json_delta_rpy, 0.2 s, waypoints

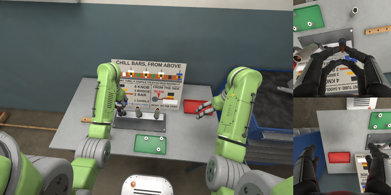R 439 -291 1042, 0 0 -100, 0 100 0, 126, tips 18 -74 147, 18 74 147, -18 74 147, -18 -74 147. L 494 195 981, 1 0 -100, 19 98 0, 7, tips 19 12 145, 18 -11 145, -18 -4 142, -18 5 142. Base. Head 5 55. Camera 106 6 1631, 57 5 -82, 9 -100 0

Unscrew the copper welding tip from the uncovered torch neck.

{"right": {"position": {"x": 0.0, "y": 0.3, "z": 0.5}, "rotation": {"roll": 0.0, "pitch": -0.1, "yaw": 0.0}}, "left": {"position": {"x": -0.5, "y": 6.0, "z": 0.0}, "rotation": {"roll": 0.0, "pitch": 0.0, "yaw": 17.9}, "grip": 0.00, "thumb": {"thumb_x": 0.1, "thumb_y": -29.9, "thumb_z": -18.4}, "index": {"index_x": 0.0, "index_y": 41.8, "index_z": -30.4}, "middle": {"middle_x": 0.0, "middle_y": 32.8, "middle_z": -24.8}, "ring": {"ring_x": 0.0, "ring_y": -32.8, "ring_z": -24.7}}, "base": {"forward": -0.2, "left": -0.3, "turn_left": 0.0}, "head": {"pan": 0.1, "tilt": 0.0}}
